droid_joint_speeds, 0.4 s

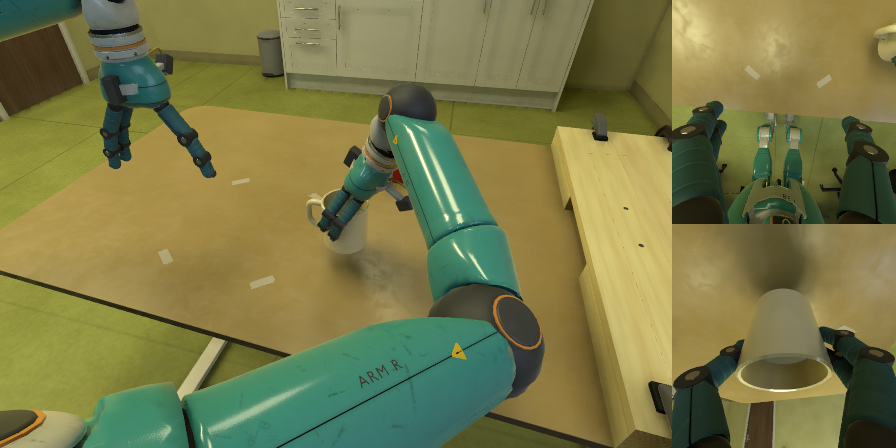R joints 77 61 -26 81 -94 89 48, 618 -255 822, 14 40 -91, -94 33 0, 71, tips 0 -45 145, 12 43 146, -12 42 146. L joints 126 38 -66 85 -81 103 -14, 507 -9 960, 0 0 -100, 0 -100 0, 126, tips 0 75 145, 12 -74 147, -12 -74 147. Torso joints 355. Camera 105 -394 1239, 74 23 -63, 27 -96 -2

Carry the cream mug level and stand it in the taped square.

[0.33, -0.48, -0.19, -0.18, -0.26, 0.03, 0.16, 0.56, 0.000, 0.000, 0.000, 0.000, 0.000, 0.000, 0.000, 0.000, 0.000, 0.00, 0.00, 0.00, 0.00, 0.00, 0.00, 0.00, 0.00, 0.000, 0.000, 0.000, 0.000, 0.000, 0.000, 0.000, 0.000, 0.000, 0.002]
